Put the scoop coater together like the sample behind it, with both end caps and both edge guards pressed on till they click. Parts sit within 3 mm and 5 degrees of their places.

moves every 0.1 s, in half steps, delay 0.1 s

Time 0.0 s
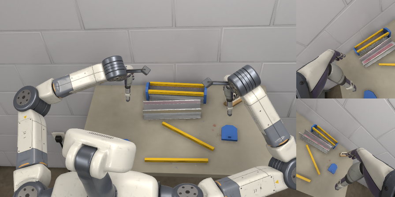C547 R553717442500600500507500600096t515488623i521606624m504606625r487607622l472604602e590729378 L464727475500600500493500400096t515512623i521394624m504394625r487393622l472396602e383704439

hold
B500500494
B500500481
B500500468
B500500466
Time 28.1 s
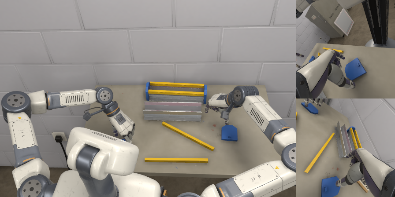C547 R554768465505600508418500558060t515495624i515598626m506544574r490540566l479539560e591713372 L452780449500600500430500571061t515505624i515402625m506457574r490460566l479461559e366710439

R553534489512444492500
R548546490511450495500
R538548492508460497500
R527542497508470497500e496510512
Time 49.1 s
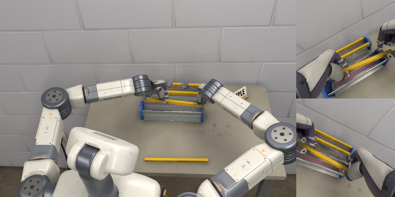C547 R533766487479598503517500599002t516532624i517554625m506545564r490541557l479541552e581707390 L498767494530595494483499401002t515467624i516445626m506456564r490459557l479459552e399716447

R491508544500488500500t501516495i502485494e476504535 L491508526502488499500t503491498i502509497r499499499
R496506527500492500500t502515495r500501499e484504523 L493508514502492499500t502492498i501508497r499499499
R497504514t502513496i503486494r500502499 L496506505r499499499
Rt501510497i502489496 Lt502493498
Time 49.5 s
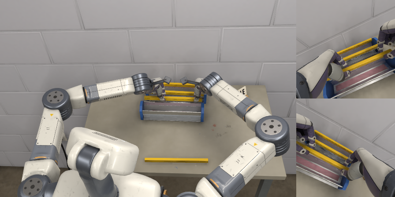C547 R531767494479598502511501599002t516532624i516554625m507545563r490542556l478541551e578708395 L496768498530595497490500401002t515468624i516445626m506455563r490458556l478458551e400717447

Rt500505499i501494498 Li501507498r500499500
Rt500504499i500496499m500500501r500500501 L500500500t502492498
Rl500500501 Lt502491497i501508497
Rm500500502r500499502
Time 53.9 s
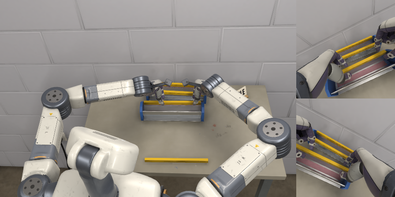C547 R530765485476597503508499600030t515515624i516576625m507544567r490541560l478540554e581708390 L494764488527596498492500400030t515485625i515424625m507456567r490458561l478460554e398713447

R487496376498498501500i499508500m500499507r500500504e547498416 L490498377t500504500i500492500m500500506r500500502l501502503
R486508367m500500506r500500503l500500502e546510410 L486510367m500500506r500500502l501502503
R486510367498498501500r500500502e542514405 L485508369m500499504r500500502l500500502
R488508366m500500502r500500502 L485510366r500500502
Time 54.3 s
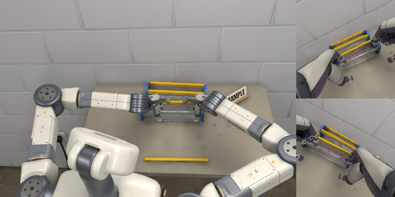C547 R527766461475597502508500600034t515513624i515580625m507544573r490540563l478540557e591709372 L492765464527596499493501400033t515487625i515420625m507457573r490459563l479462557e394710446

R491508367498498501500r500500502l501500502 L488512366498498501500m500500501r500500502l500500501
R492514373498498501500r500500502 L490514370l500500501e530496502
R490522384 L491518379l500500501
R490538408498498501500l500500501 L490536406r500501501
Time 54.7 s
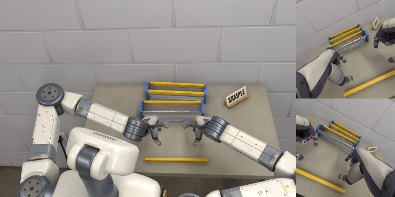C547 R525768435475597503507499600033t515513624i515580625m507543574r490540565l479540559e596716351 L489768438527596499494501400033t515487625i515420625m506457574r490459565l478462559e400709446

R491554436 L492554438l501499501
R495558467 L496560469497500502500r500501501
R498552489 L498554487e516526502
R499536498e499500506 L501538497
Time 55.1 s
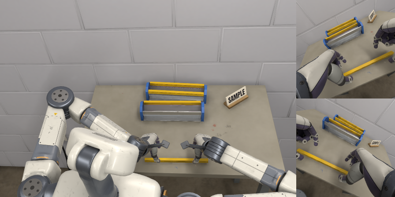C547 R524779427474597502506500600033t515513624i515580625m507543574r490540566l478540559e596721345 L488779429526597498494500400033t515487625i515420625m506457574r490460566l479461560e405716447

R502522499 L499522498
R502508499 L499510498
hold
hold
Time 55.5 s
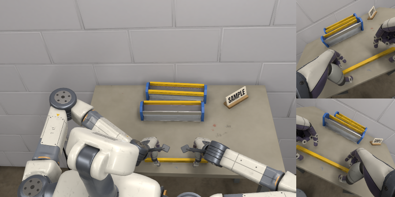C547 R524782426474597502506500600033t515513624i515580625m507543574r490540566l478540559e596721346 L488782429526597498494500400033t515487625i515420625m506457574r490460566l479461560e405717447

hold
hold
R500500500
L501500502
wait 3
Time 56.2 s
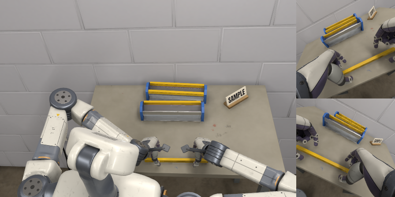C547 R524782427474597502506500600033t515513624i515580625m507543574r490540566l478540559e596721346 L488782429526597498494500400033t515487625i515420625m506457574r490460566l479461560e405717447

R498516504t500512500i500488500 L498514501t500488500i500512500
R496530505 L498528501
R498534504t499511500i500488500 L498532501t500489500i500512500
R499526503t500510500i501487500 L500524500t500489500i501512500
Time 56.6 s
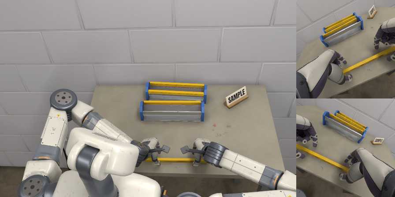C547 R524786427474597501506500600018t515523625i515570625m507543574r490540566l478540559e596721348 L488785429526597498494500400018t515477625i515430625m507457574r490460566l479461560e406720447

Rt500510500i501488500 L500512500t500489500i501512500
R499504498t500510500i500494500 Lt500494500i500504500
Rt500502499i500497499 Lt500494498i500506498l500500499
R501502502t500507498i501491498m500500499r500500499l501500499 L501498502t501488496i502512496m500500497r500500497l500500498
